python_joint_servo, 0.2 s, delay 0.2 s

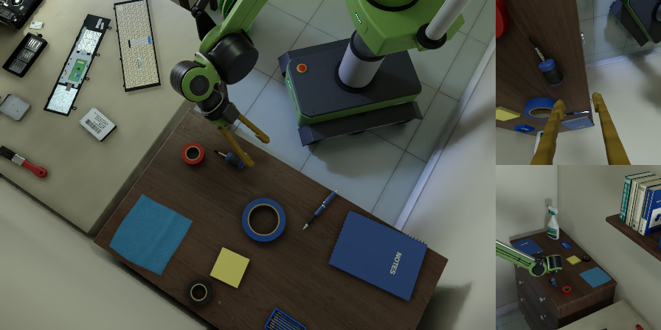R joints -28 36 128 39 99 77, 602 477 924, -44 47 -77, -72 -69 0, 58. Torso joints 180. Camera 673 764 1826, -5 -27 -96, -98 22 -2
arm.servo_j([-0.493, 0.627, 2.229, 0.672, 1.732, 1.347])
arm.gripper.move(0.058)
torso.move(0.180)

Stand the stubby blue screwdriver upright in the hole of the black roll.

arm.servo_j([-0.433, 0.729, 2.173, 0.707, 1.824, 1.269])
arm.gripper.move(0.061)
